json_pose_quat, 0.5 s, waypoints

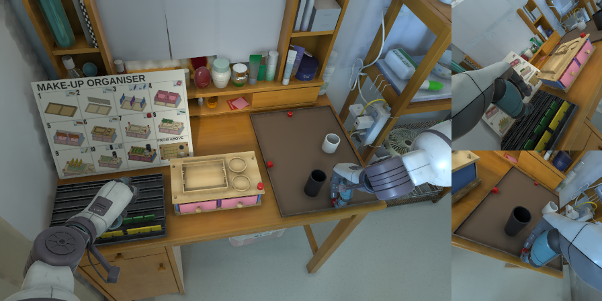R 505 -71 780, -15 6 -99, 92 -35 -16, 2, tips 21 42 153, 24 75 154, 9 55 91. L 647 506 891, 40 -13 -91, -66 65 -38, 20, tips 21 -38 153, 29 -78 155, 5 -78 154. Base. Camera 223 442 1605, 55 -26 -79, -39 -92 4
{"right": {"position": [0.505, -0.071, 0.780], "rotation": [0.070, -0.820, -0.566, 0.044], "gripper": 0.002, "thumb": [0.021, 0.042, 0.153], "index": [0.024, 0.075, 0.154], "middle": [0.009, 0.055, 0.091]}, "left": {"position": [0.647, 0.506, 0.891], "rotation": [0.159, -0.396, 0.893, -0.142], "gripper": 0.020, "thumb": [0.021, -0.038, 0.153], "index": [0.029, -0.078, 0.155], "middle": [0.005, -0.078, 0.154]}, "base": [0.000, 0.000, 0.000]}

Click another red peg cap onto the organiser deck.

{"right": {"position": [0.511, -0.070, 0.780], "gripper": 0.000, "thumb": [0.022, 0.048, 0.151], "index": [0.025, 0.071, 0.153], "middle": [0.009, 0.054, 0.084]}, "left": {"thumb": [0.021, -0.037, 0.153], "index": [0.029, -0.079, 0.155]}}
